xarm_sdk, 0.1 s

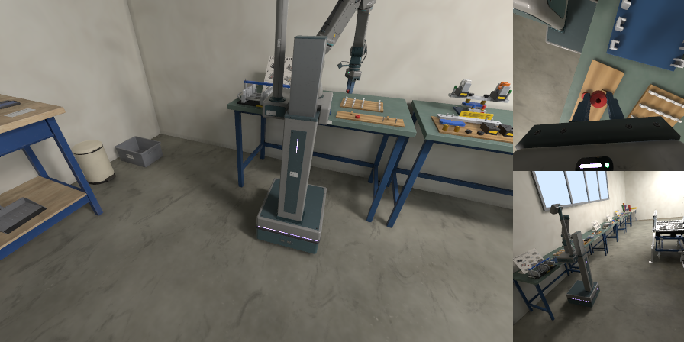R 274 -222 170, 0 -1 -100, 92 39 0, 28. Base. Camera -1295 -133 569, 78 26 -57, 31 -95 0
arm.set_servo_cartesian([274.1, -222.3, 169.8, -180.0, 0.5, 112.9])
arm.set_gripper_position(220)
base.move(0.0, 0.0, 0.0)

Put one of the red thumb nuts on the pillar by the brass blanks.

arm.set_servo_cartesian([297.7, -197.0, 198.7, -180.1, 0.0, 117.9])
arm.set_gripper_position(0)
base.move(0.3, 0.0, 0.0)
